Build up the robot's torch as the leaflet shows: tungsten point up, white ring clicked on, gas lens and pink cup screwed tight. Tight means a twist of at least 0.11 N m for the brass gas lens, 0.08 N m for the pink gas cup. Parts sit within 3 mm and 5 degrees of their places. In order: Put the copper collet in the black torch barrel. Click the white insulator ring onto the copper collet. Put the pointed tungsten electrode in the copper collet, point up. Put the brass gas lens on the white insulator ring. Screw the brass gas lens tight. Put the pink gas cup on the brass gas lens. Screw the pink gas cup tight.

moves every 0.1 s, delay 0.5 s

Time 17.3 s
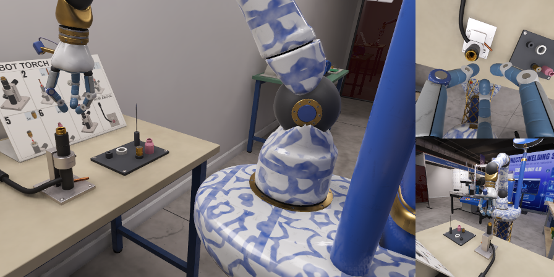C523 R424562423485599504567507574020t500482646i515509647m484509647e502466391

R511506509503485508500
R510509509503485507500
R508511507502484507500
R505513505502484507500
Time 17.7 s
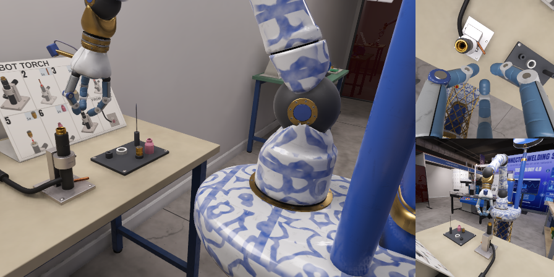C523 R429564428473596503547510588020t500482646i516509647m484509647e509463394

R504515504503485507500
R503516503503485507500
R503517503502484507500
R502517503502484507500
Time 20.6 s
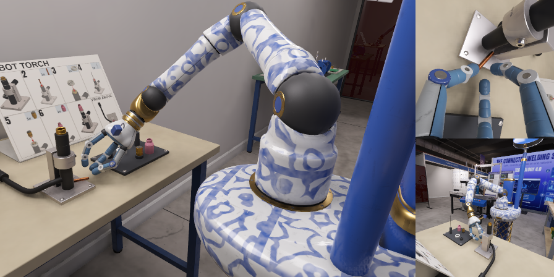C523 R428606430442568454425477561020t500482646i516509647m484509647e524508454

R496502497
R496502497
R497503497
R497503497
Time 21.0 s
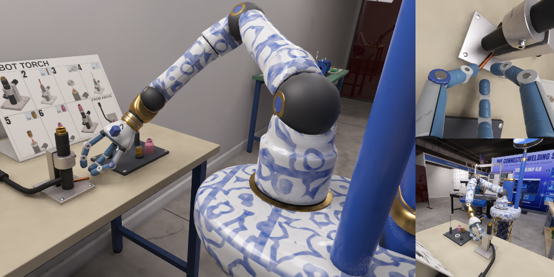C523 R427607429442568454425477561020t500482646i516509647m484509647e523508454

R496502497
R496502497
R498502498
R499502499
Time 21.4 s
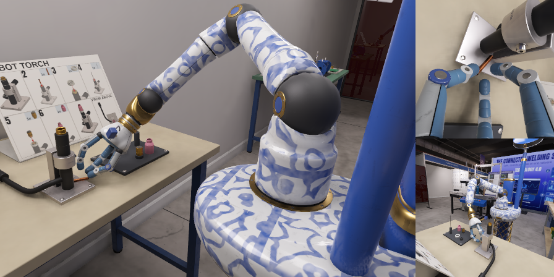C523 R426608428442568454425477562020t500482646i516509647m484509647e521510453

hold
R500501500
R500502500
hold
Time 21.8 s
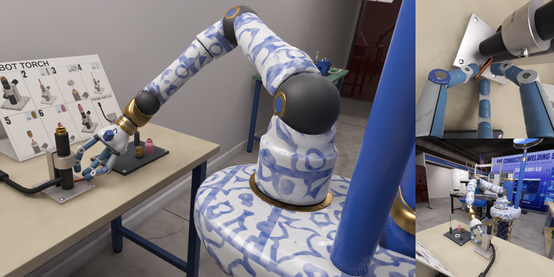C523 R424609427442568454424477561020t500482646i516509647m484509647e519511453

R500501500
hold
hold
R500500500
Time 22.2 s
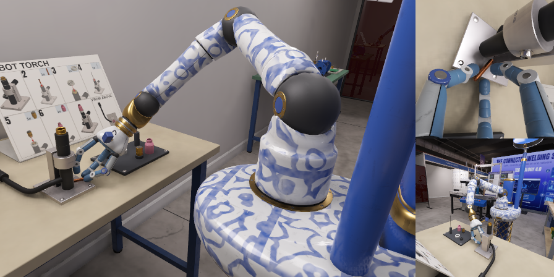C523 R424610426442568454425477561020t500482646i516509647m484509647e519511454

Rt500499501
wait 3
Rt500498500
Rt500505500i495497500m505498500
hold
Rt500505500i495497500m505497500
Rt500505500i495497500m505497500
Rt500505500i495497500m505497500
Rt500505500i495497500m506496499
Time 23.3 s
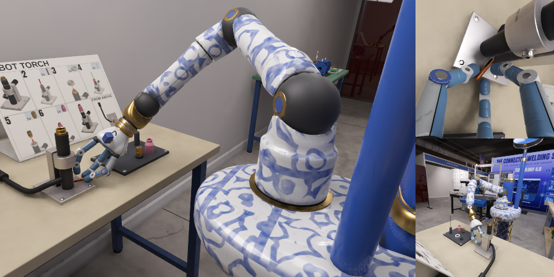C523 R424610426442568454425477562019t500483647i515509647m485509647e519511454

Rt500505500i495497500m507496499
Rt500502499i497499498m505497497
Rt500504497i494497496m509495495
Rt500505496i493496494m510494493
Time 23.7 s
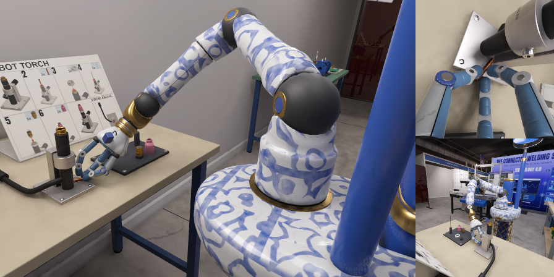C523 R424610427442568455425477562006t500490647i509505647m489507648e519511454

Rt500506497i493495496m510494495
Rt500504498i495497497m505496497
Rt500503499i496497498m504497498
hold
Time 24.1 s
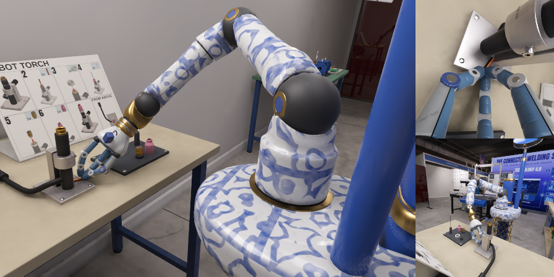C523 R424610427442568455425477562001t500492647i506504647m491506648e519511454

hold
R500499500500500501500
R500498500500500502500
R500498500500500504500
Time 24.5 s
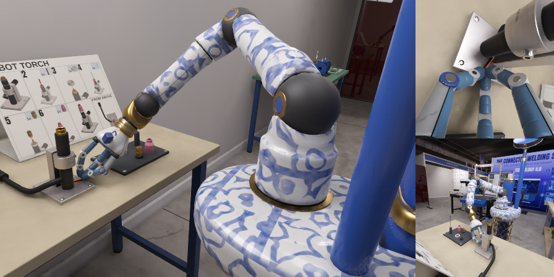C523 R424610426442568454425477561000t500492646i506504646m493505647e519511454

R500498499500500507500
R499498498500500509500
R498499498500500509500
R498500498500500507500t500504498i495497497m505497497
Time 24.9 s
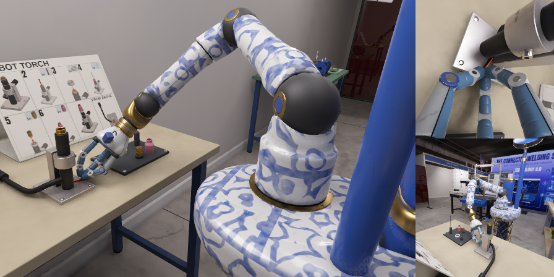C523 R424610426441567454425476562000t500492646i506503646m493504647e520512454

R499501498i494497497m506496497
R499501499t500505497i493496496m507496496
R499501500t500506497
R500501500t500503499i496498498m504498498
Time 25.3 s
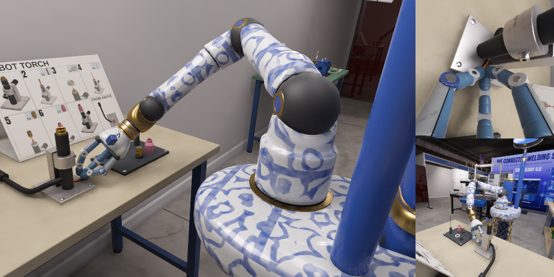C523 R423609426434560455428467561000t500492646i506503646m493504647e527519458

R500501500t500503499
R500501500
R500501500
R500501500
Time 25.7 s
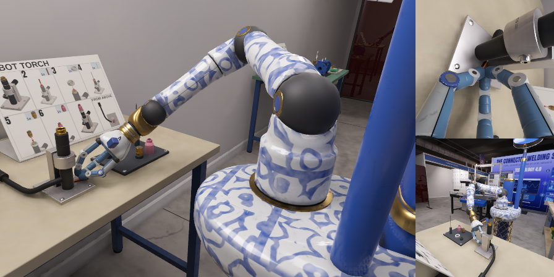C523 R422609425432558455429465561000t500493646i506503646m493504646e528522459

R500501500
R500501500
Rt500504498i494497497m505497497
Ri494496497m506497497
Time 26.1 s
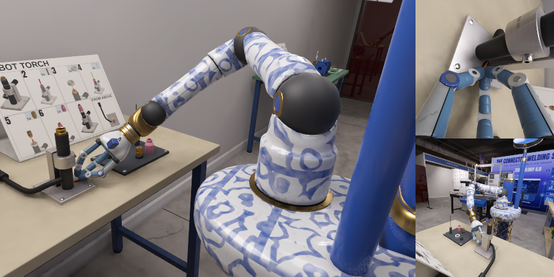C523 R422610425432557454429465561000t500492647i506504647m493504647e528522459

Rt500504498i493496496m506496496
Rt500505498i492495496m507496496
hold
R502501501
R503501502t500505497
R504500503
R504500503
R504500502
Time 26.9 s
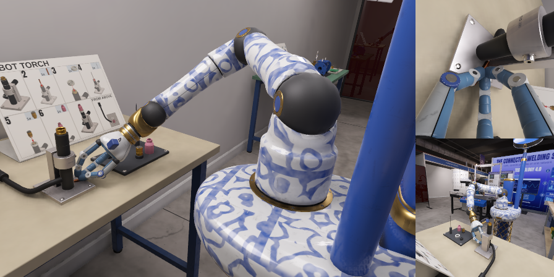C523 R422610425432557454429465561000t500493646i506504647m494504646e528523459

R504501502
R503501502
R502500501
hold
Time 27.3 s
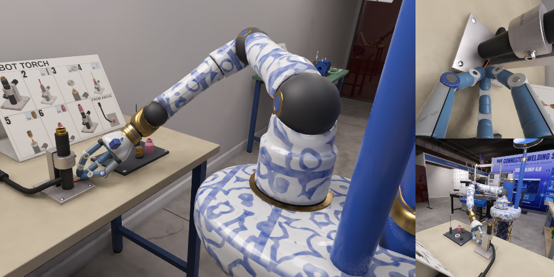C523 R424610426432557455429465561000t500493646i506504647m494504647e530523459

Rt500504498i494496496m506496496
Rt500502499i495497497m504497498
hold
R500499500
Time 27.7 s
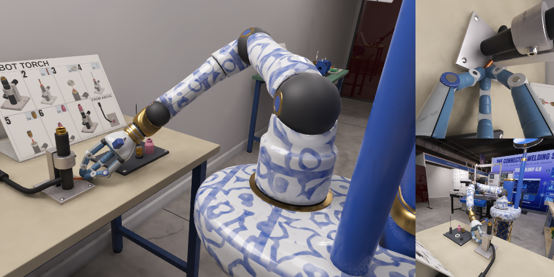C523 R425610427432557455429465561000t500493646i506504647m494504647e531522459

R500498500
R499497499
R497496498
R495497497i495497497
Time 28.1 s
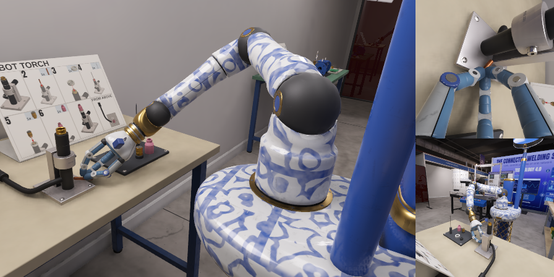C523 R425610427432557455429465561000t500493646i506504647m493504647e531522459

R493499496
R493500496t500504498m505498497
R495500497t500505498i494496497m506497497
R497501498i493496496m507497496
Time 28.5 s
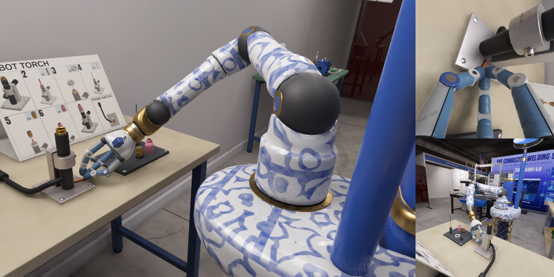C523 R425609426432557454429465561000t500493646i506504647m493503647e530521459

R499502499t500506497m507496495
R500502499t500504498i495497497m505498497
R500502500
R500503500t500504498i494496496m506496497
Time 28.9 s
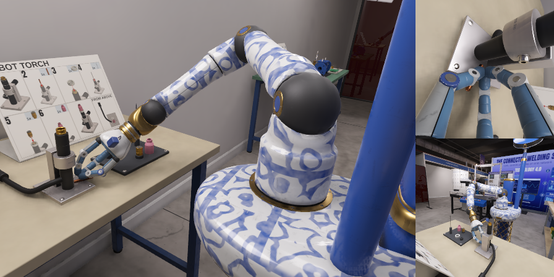C523 R422609425432558454429465561000t500492646i506503647m493504647e528522459

Rt500505498i492495495m508495496
R500503501t500504498m507495496
Ri493495496
Rt500503498
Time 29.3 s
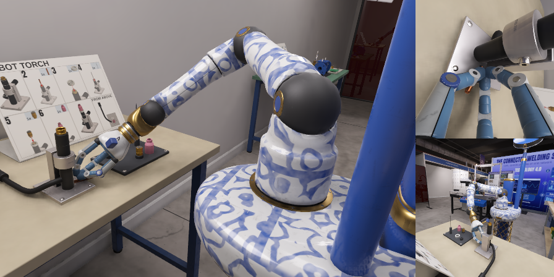C523 R422609425432557454429465561000t500493646i506504647m493504647e528522459

Ri493496496m507496496
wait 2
R502503501t500502498
R503503501
R505503501i494496496
R505502502m506496496
R505500503t500502499i495498497m504497497
R505500503t500503499i494497497m505497497
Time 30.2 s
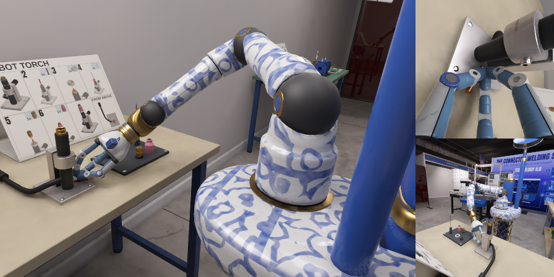C523 R422609424432557454429465561000t500494645i506505647m493505647e528523459

R505501503i495497497m504497497
R505501503t500502500i495497498m504497498
R504501504502500499500t500503499
R504502503t500504499i494496497m505496497
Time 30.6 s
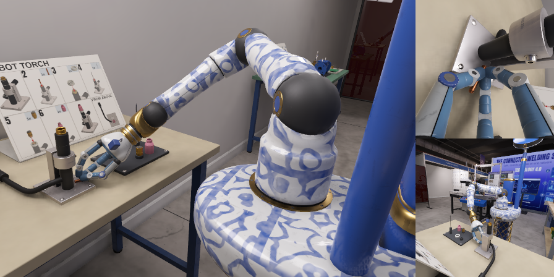C523 R424610425432557454429465561000t500493645i506504646m494504646e530523459

R504502502502500499500t500503499i495497497m504497498
R505501503503500498500
R505501503503500498500
R504502502503500499500
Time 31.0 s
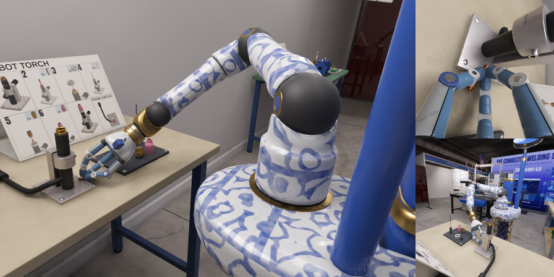C523 R426610426432558455429465561000t500493646i506504647m494504646e531522459

R504502502503500498500
R504502502503500498500
R504503502503500498500t500503499i494496497m505496497
R505503502502500497500t500504498i493495496
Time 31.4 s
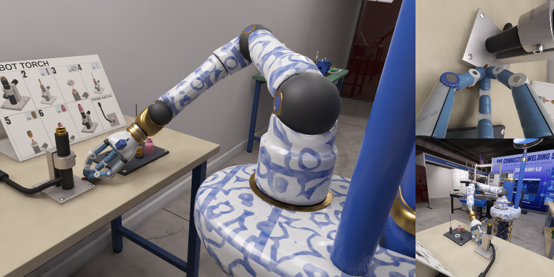C523 R428611428433561457429464560000t500493646i506504647m493504647e531519459

R505503502502500497500m506495496
R504501501502500497500t500503498i495497497m504497497
R504500500501500497500t500503499
R503500500501500497500m504497498
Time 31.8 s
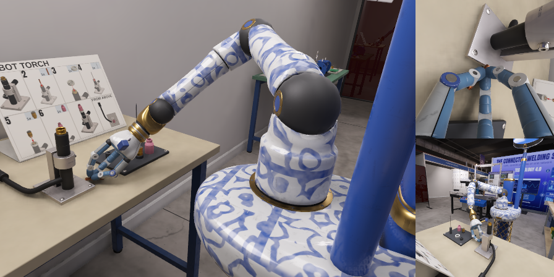C523 R430611429435564460428463558000t500494646i507504647m494505647e531516458

hold
hold
hold
R501501499i494496497
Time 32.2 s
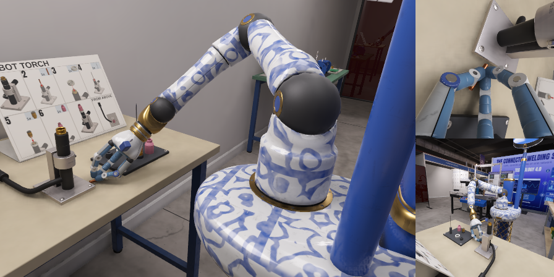C523 R432612430438568462426464557000t500493646i506504647m494504646e529512457

R503501499501500499500t500503498m505496497
R506500498502500497500t500504498i493495496m506495496
R507500498502500496500i492495495
R509500497502500496500i493495496
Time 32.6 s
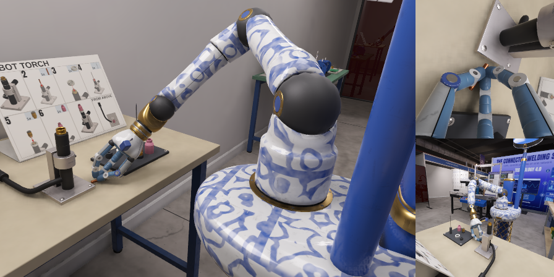C523 R433612430439570462425465557000t500494646i507504647m494505647e528511456

R512500496503500496500t500503499m505496497
R513500496502500496500t500504498m506495496
R514501496501500497500t500503498m505496497
R514501497t500504498m506495496
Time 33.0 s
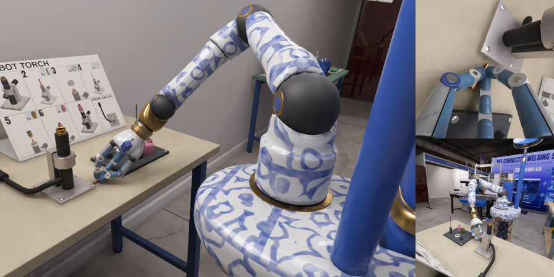C523 R435612429441573464424467556000t500494646i506504647m494505647e527508454

R514501497i492495495
R513501497m507495496
R512501497
R509501497t500504498
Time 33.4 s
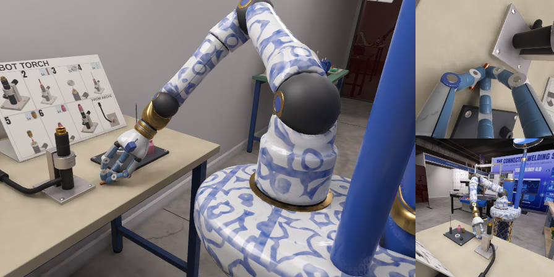C523 R441612427445577466423469555000t500494646i507504647m494505647e528502452

R507500498
hold
hold
hold
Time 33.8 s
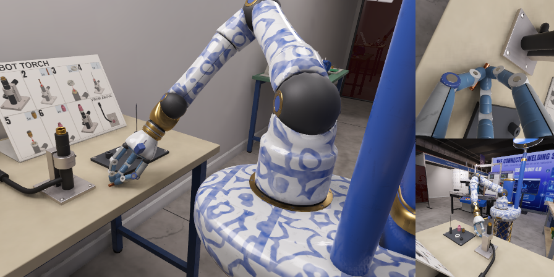C523 R446612426445577467423469555000t500494646i506505647m494505647e532502453

R502501499
R504501499
R506501499
R507501499
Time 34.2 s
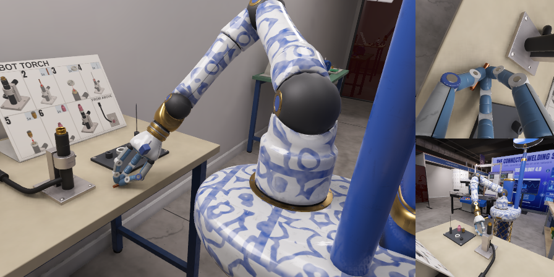C523 R448612426445577466423469555000t500494646i506505647m494505647e534501453

R506500498
R504500499
R502500500
hold
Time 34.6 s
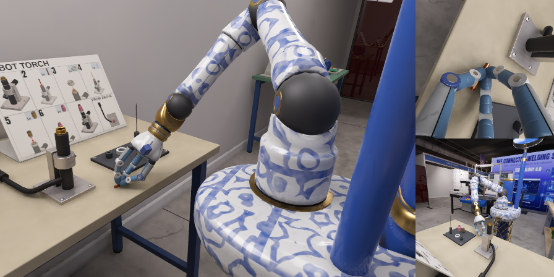C523 R450612425445577466423469555000t500494646i507505647m495505647e535501453

R500498500
R500496500
R500496499501501498500t500504498i493495496m506495496
R500496499502502495500t500502499i495496498m504497498
